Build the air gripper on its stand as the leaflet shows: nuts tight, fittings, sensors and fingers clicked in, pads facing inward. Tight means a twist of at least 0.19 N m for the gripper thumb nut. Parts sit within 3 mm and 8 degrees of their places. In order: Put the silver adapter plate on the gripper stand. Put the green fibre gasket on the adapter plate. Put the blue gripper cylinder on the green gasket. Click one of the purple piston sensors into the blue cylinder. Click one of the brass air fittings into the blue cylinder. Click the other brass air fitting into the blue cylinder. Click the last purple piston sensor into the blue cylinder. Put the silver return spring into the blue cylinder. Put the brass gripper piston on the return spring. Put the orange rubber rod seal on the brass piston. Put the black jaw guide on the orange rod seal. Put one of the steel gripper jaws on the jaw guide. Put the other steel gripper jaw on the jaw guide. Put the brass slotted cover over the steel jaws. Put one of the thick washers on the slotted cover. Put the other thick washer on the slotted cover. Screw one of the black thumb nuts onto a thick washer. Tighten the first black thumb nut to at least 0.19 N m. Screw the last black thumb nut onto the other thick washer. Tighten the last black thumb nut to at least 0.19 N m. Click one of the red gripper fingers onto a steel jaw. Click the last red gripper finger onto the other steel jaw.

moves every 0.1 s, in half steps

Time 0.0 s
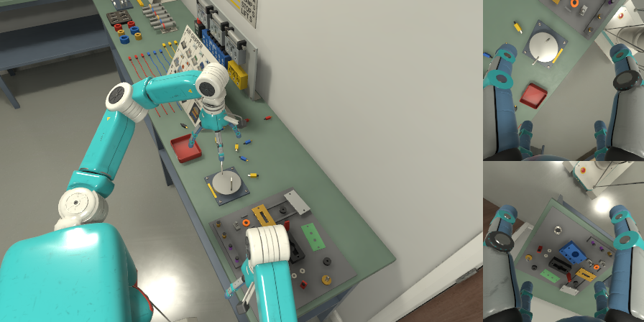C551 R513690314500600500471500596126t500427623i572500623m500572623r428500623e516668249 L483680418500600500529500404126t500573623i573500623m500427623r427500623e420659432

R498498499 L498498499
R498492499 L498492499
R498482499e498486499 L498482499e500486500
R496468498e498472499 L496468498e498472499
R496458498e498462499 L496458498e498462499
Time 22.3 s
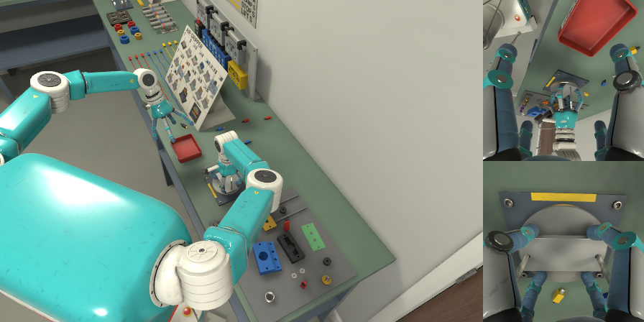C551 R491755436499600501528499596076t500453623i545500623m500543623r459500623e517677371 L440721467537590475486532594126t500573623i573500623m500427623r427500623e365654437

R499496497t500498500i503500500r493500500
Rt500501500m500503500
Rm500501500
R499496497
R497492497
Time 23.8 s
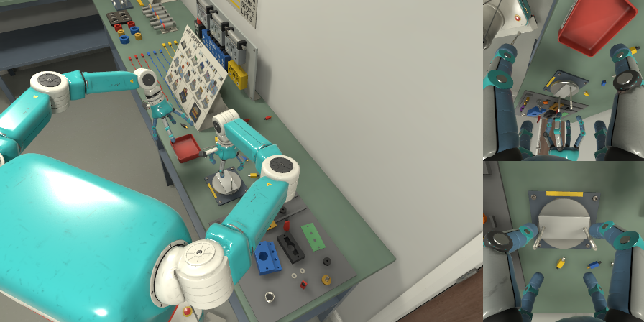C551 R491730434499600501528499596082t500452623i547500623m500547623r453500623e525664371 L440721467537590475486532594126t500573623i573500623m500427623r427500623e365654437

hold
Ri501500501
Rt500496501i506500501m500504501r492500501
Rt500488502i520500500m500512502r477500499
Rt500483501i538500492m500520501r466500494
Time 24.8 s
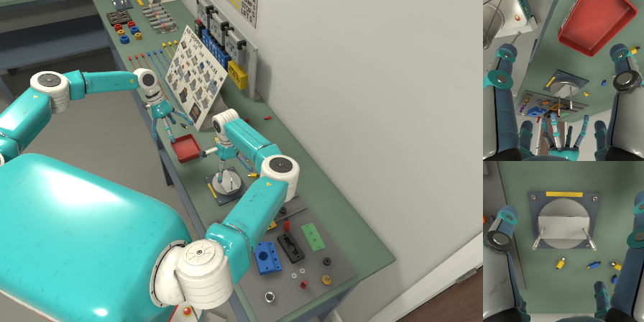C551 R490730434499600501528499596126t500428623i593500611m500573623r408500612e525664371 L440721467537590475486532594126t500573623i573500623m500427623r427500623e365654437

R502496496t500504500m500496500r496500496
R513496490500504500500t500513500i501500499m500488500
R530496483500508500500
R553498465500512500500t500510500m500490500
R576502448500518500500t500507500m500489500
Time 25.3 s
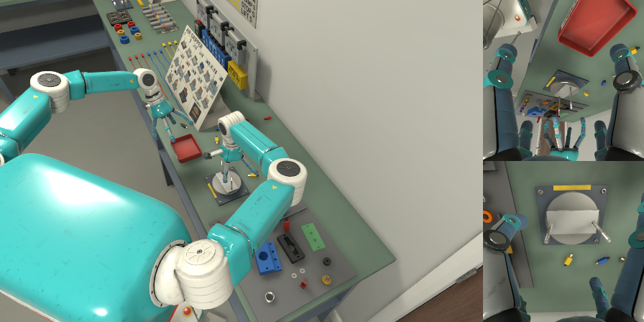C551 R497730431499600501533499594107t500441623i596500609m500560624r408500612e531663367 L440721467537590475486532594126t500573623i573500623m500427623r427500623e365654437

R594508437500524500500t500505500m500489500e578494432
R603510430500526500500t500505500m500490500e579490421
R606508425499528502500t500505500m500489500
R604504424499528502500t500507500m500489497
R609504424498528499500t500508500m500489493
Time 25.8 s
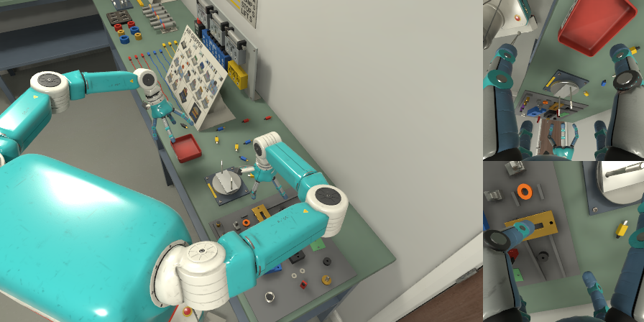C551 R524733412499600501555499583081t500450623i596500609m500544623r408500612e551662345 L440721467537590475486532594126t500573623i573500623m500427623r427500623e365654437

R612504425498528499500t500508499m500494495
R607502427498528499500t500507497m500496495
R601502427500526500500t500508495m500497497e531480422
R602506429500526500500t500506495m500497497e524478427
R601510431498526499500t500505495e517482437
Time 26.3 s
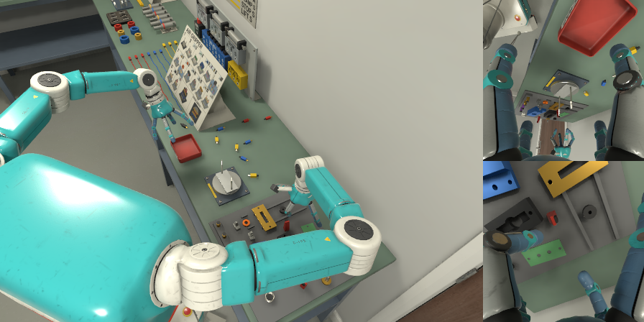C551 R553735392500600501575500566059t500462619i596500609m500535615r408500612e561657323 L440721467537590475486532594126t500573623i573500623m500427623r427500623e365654437

R583520441498522499500t500504499m500496499
R559528456500514500500t500508499i497500503m500488496r498500499
R536532474500508500500t500501499i501500500m500501500r496500497
R516534488500504500500t500502499i499500500m500497499r497500497
R502526495t500497499i501500499m500507502r498500498
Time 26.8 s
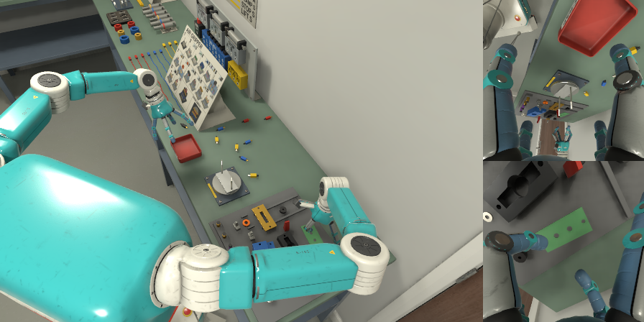C551 R568743381499600500583500556049t500468616i595500610m500530614r405500610e562659316 L440721467537590475486531594126t500573623i573500623m500427623r427500623e365655437

R501512498t500498499i502500498r498500498
R498502499i502500498
R498498499i503500497m500502500
Rr497500497
hold
hold
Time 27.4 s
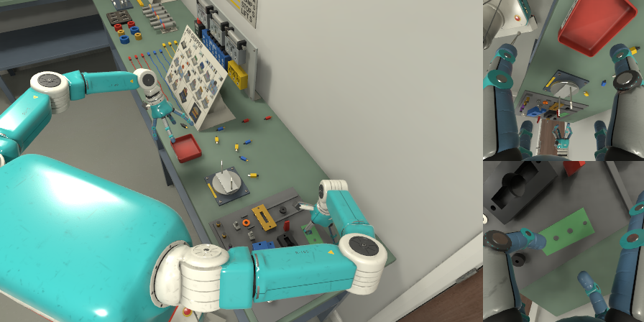C551 R568745382500600500583500556055t500466615i594500611m500534615r406500610e562660316 L440721467537590475486532594126t500573623i573500623m500427623r427500623e365655437

R499504497r498500498
R499516497
R501532498
R502544501499500497500
R500550500r498500498
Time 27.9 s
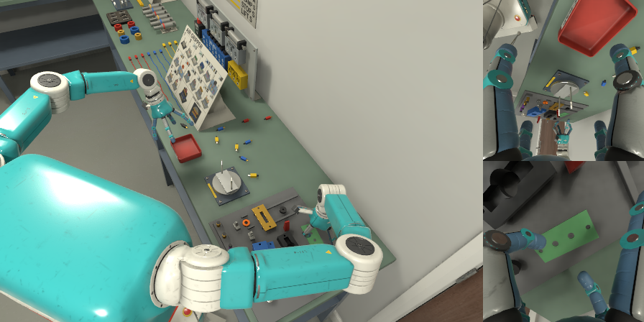C551 R568752382500600500583500557055t500466615i594500611m500534615r406500611e561664318 L440721467537590475486531594126t500573623i573500623m500427623r427500623e365655437

R499550497
R499540497
R497530497r498500498
R499518497
R501508498
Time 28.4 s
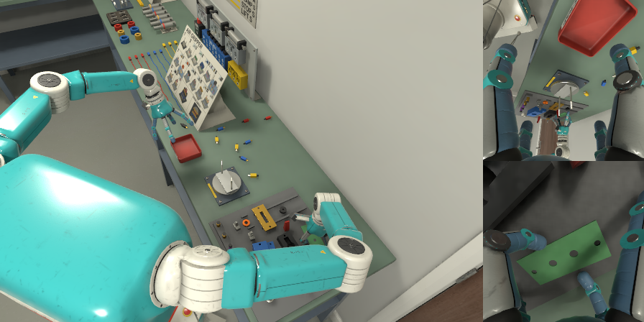C551 R568762381501600500583500556055t500466614i594500611m500534614r408500612e559671320 L440721467537590476486531594126t500573623i573500623m500427623r427500623e365655437

Rr498500498
hold
Rr496500496
Rt500500502m500501501
Rt500503500i502500498m500495498
Rt500506498
hold
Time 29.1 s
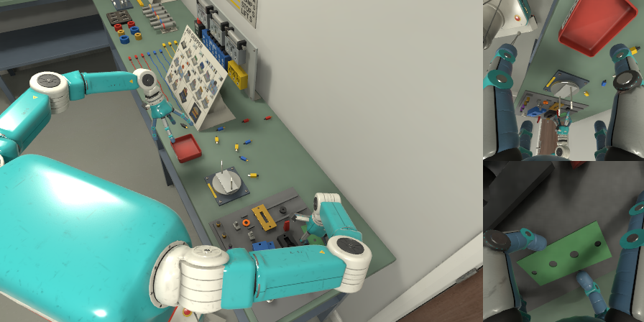C551 R568763381500600500583500556049t500468613i594500611m500531613r408500612e559671320 L440721467537590475486531594126t500573623i573500623m500427623r427500623e365655437

Rm500496499
Rm500494500
Rt500497502m500498499
Rt500500501i501500499m500495498r498500498
R499498497t500502500i498500501m500494497r501500500
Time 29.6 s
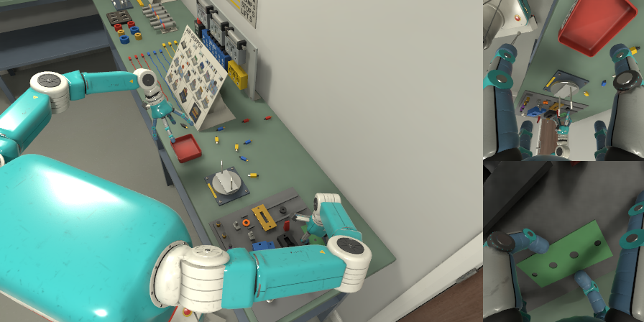C551 R568763382501600500583499556045t500470612i593500611m500528612r408500612e559671321 L440721467537590475486532594126t500573623i573500623m500427623r427500623e365655437

R499492497i497500503m500493497r502500502
R499482497t500503499i496500503r503500502
R497464501t500504498m500495498r502500502
R491444505t500505497i498500502m500494498r502500501
R477434516i497500502m500495499r503500502e507462503
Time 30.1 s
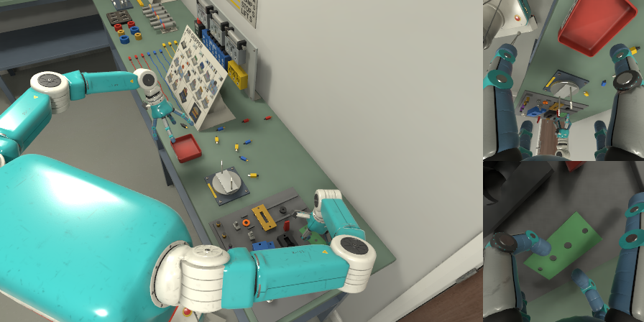C551 R568757382501600500583499556035t500474610i588500615m500522609r412500615e560667319 L440721467537590475486532594126t500573623i573500623m500427623r427500623e365655437

R461434529500498500500t500505501i508500493m500498502r491500493
R438444545m500498503
R421456555500496500500t500504501m500498502
R409464562500494500500t500504500m500496500
R401468565500494500500t500504500m500495500
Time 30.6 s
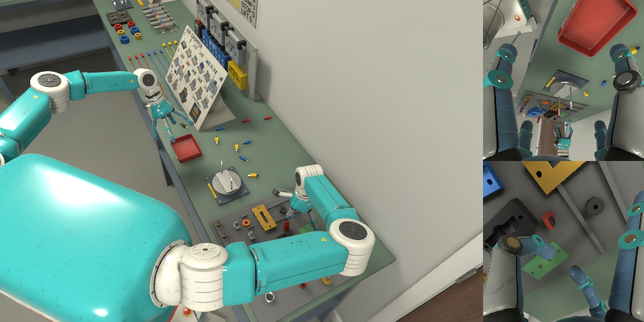C551 R550743395501600500581499559024t500480611i592500612m500518611r404500609e559663328 L440721467537590475486532594126t500573623i573500623m500427623r427500623e365654437

R402470568500496500500t500504500m500495500e470504572
R406472570500496500500t500504500m500495500e464502576
R406472570500494500500t500504500m500495500e458500580
R402470568500494500500t500504500m500495500
R399466564500496500500t500504500m500495500
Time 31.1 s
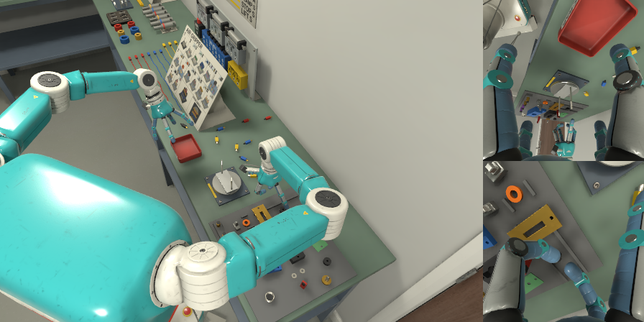C551 R524736414501600500578499563011t500486611i593500612m500510611r404500609e548664349 L440721467537590475486532594126t500573623i573500623m500427623r427500623e365654437

R398468562500496500500t500505500m500495500
R399472560500494500500t500505500m500495500
R402476557500494500500t500505500m500495500
R416486550t500505500
R431498542503496499500t500505500
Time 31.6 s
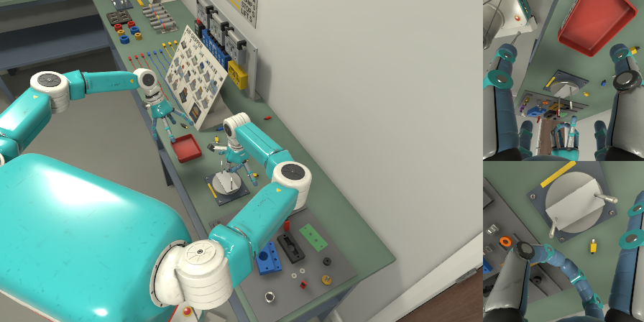C551 R498730431501600499575500566000t500493611i593500612m500504612r404500609e530664368 L440721467537590475486531594126t500573623i573500623m500427623r427500623e365654437

R455508528t500502498i503500497m500496497e454502530
R476516515t500504496i501500499m500492494r503500502
R492516508i498500502r505500505
R499512502i497500502m500493495r505500504
Rt500504498i497500502r505500504
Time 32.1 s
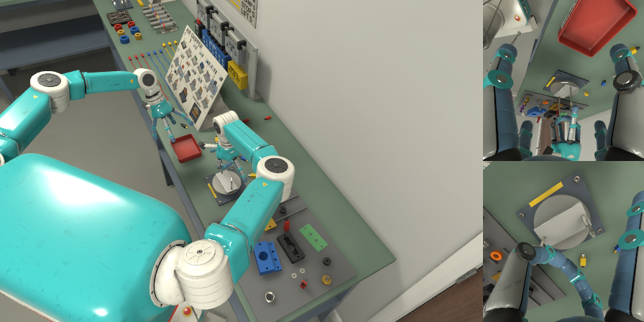C551 R492734436502600500574499567000t500494611i590500614m500503611r408500612e523666372 L440721467537590475486532594126t500573623i573500623m500427623r427500623e365654437

Ri497500502r505500504
Ri495500503r506500504
Ri495500503r506500504
R499496497t500506496m500491493r504500502
R499490497t500512489i497500502m500482483r503500501
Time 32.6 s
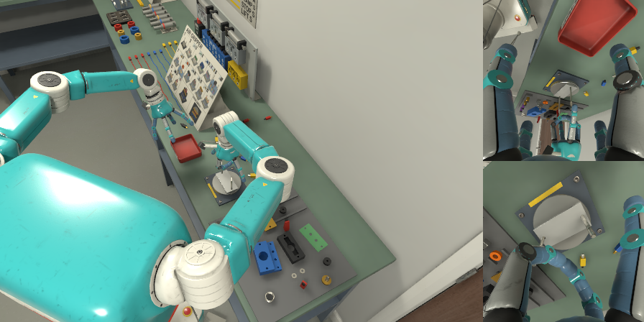C551 R492734436502600500574499567000t500495611i584500617m500504611r416500617e523666372 L440721467537590475486532594126t500573623i573500623m500427623r427500623e365654437

R500482496t500518482i497500502m500474470r503500502
R509476489t500519479i496500502m500473465r504500502
R525474478i496500502m500473466r505500503
R547482464499502502500t500518480i496500502r505500502
R564494450499504502500i496500502m500473467r504500502
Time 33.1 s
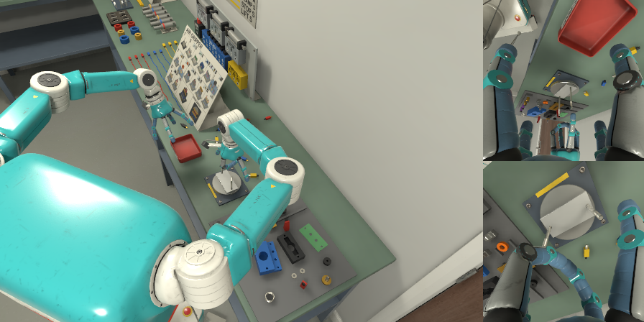C551 R497729431501600500574499567000t500496610i579500620m500503611r421500620e530663368 L440721467537590475486532594126t500573623i573500623m500427623r427500623e365654437

R580506439500504500500
R588516434500504500500i497500501r502500501e571498433
R594522430499504502500e568498425
R598522428499506502500e564496421
R600522428500506500500
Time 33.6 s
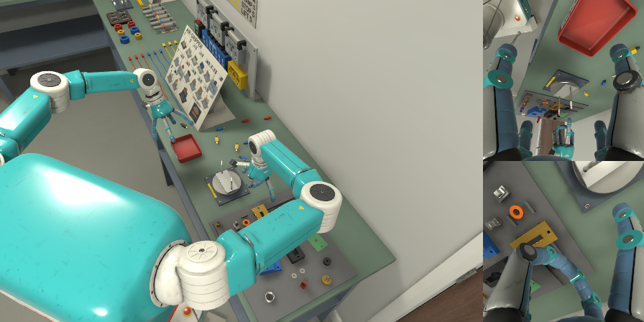C551 R521734414500600500577500563000t500496610i575500622m500503611r424500622e549663349 L440721467537590475486532594126t500573623i573500623m500427623r427500623e365654437

R599522430500504500500
R597522429500504500500
R596522427500504500500
R598522423500504500500
R597522425500504500500
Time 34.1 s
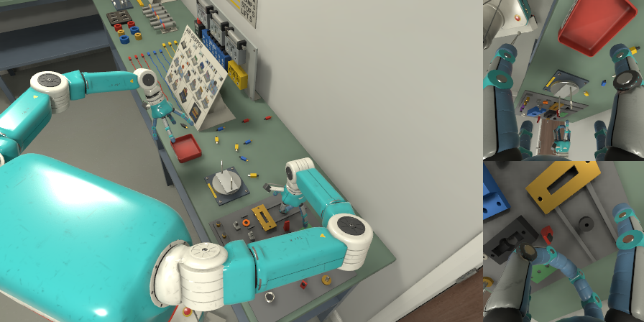C551 R548741394500600500580500560000t500496610i575500622m500503611r424500622e559662327 L440721467537590475486532594126t500573623i573500623m500427623r427500623e365654437

R588520434500504500500e515490446
R575516444500504500500e511488457
R553508460
R533502475500502500500
R516498488
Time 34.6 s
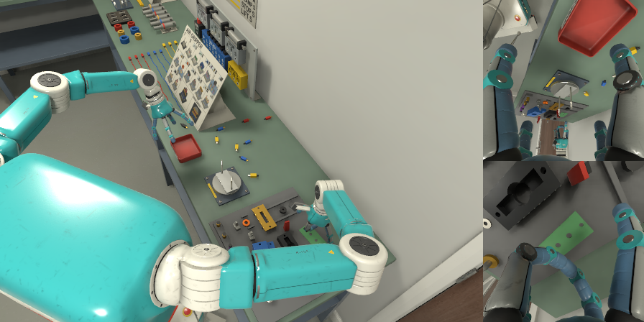C551 R566745381500600500582500558000t500496610i575500622m500503611r424500622e562660316 L440721467537590475486531594126t500573623i573500623m500427623r427500623e365654437

hold
hold
hold
R498500499t500515484i502500499m500476472r498500499
R500504500t500499496i509500495m500494491r491500495
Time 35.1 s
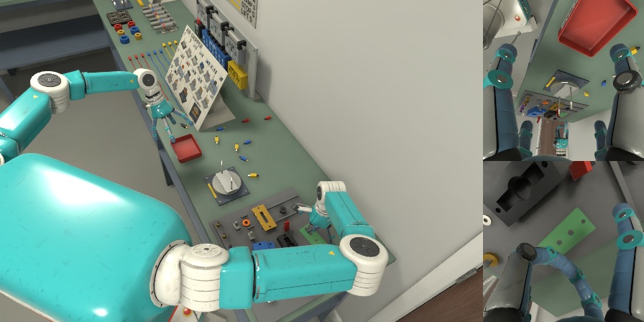C551 R567746380500600500582500558000t500496610i575500622m500503611r424500622e562660315 L440721467537590475486532594126t500573623i573500623m500427623r427500623e365654437

R503512499t500479504i517500490m500521503r485500491
R503516499t500475505m500532505r485500491
R503520499500502500500t500475505i510500493r489500493
R502522501i507500494r492500494
R502522501i505500496
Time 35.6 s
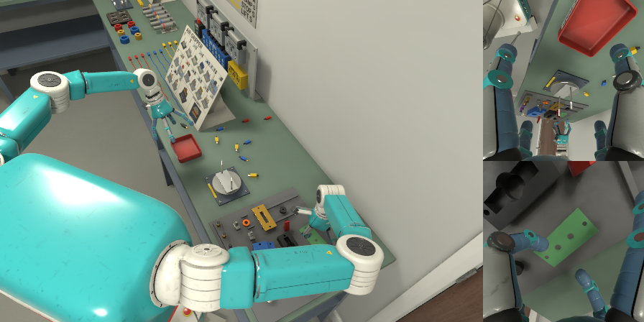C551 R567751381500600500582500557051t500468614i593500611m500531615r406500611e561663317 L440721467537590475486532594126t500573623i573500623m500427623r427500623e365654437

R504524502m500503500
R504528502
R502532501
R500534500
R500530500
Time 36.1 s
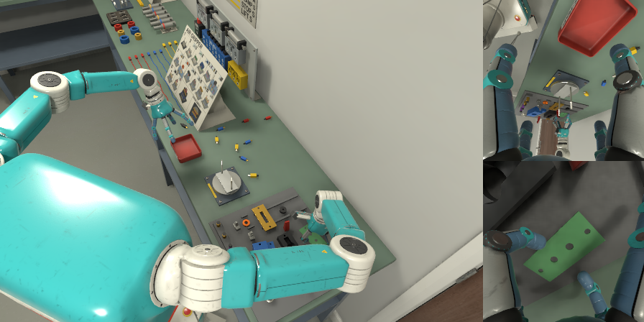C551 R568760381500600500582500557055t500466615i596500608m500534615r404500609e559669320 L440721467537590475486532594126t500573623i573500623m500427623r427500623e365654437

R500520500
R499510497
R497508497
R499508497t500500501
hold
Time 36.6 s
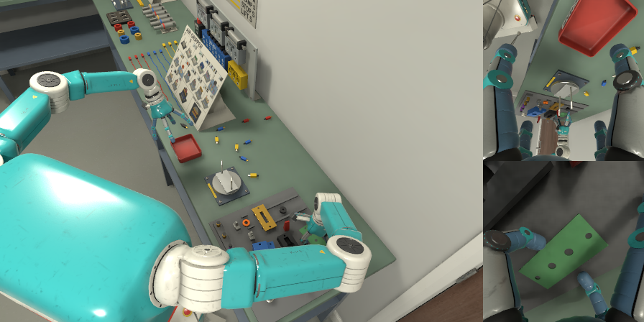C551 R568763382500600500582500557055t500466613i596500608m500534614r404500609e559671321 L440721467537590476486531594126t500573623i573500623m500427623r427500623e365654437

Rm500501502
Rt500503500m500496498
R496508494t500506498m500495498
R496506489m500495498
R500504491m500496499
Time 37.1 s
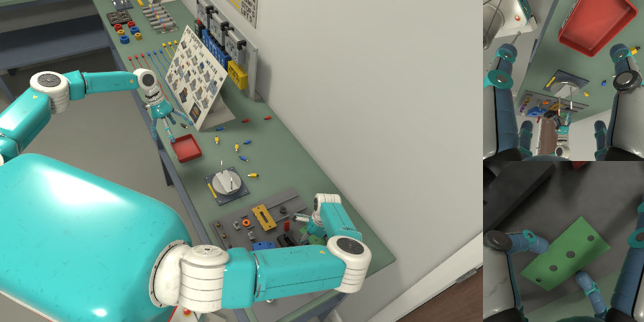C551 R568763381500600500582500557046t500471611i596500608m500530611r404500609e559671320 L440721467537590475486532594126t500573623i573500623m500427623r427500623e365654437

Rm500495500
Rm500495500
Rt500498501m500498499
Rt500501500i496500504m500495498r502500502
Ri495500504r505500504
